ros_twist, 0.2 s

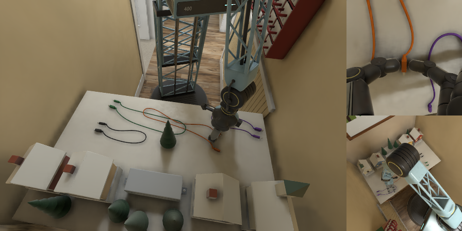R 645 -29 13, 0 0 -100, -68 74 0, 14, tips 0 -20 157, 30 122 160, 0 18 160, -30 125 157. Base. Camera 923 -321 676, -52 15 -84, 24 97 2

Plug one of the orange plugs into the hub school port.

twist: {linear: {x: 0.001, y: 0.001, z: 0.012}, angular: {x: 0.00, y: 0.00, z: 0.00}}
gripper: {position: 0.015}
thumb: {thumb_x: 0.000, thumb_y: 0.000, thumb_z: 0.000}
index: {index_x: 0.000, index_y: 0.000, index_z: 0.000}
middle: {middle_x: 0.000, middle_y: 0.000, middle_z: 0.000}
ring: {ring_x: 0.000, ring_y: 0.000, ring_z: 0.000}
cmd_vel: {linear: {x: 0.000, y: 0.000}, angular: {z: 0.00}}
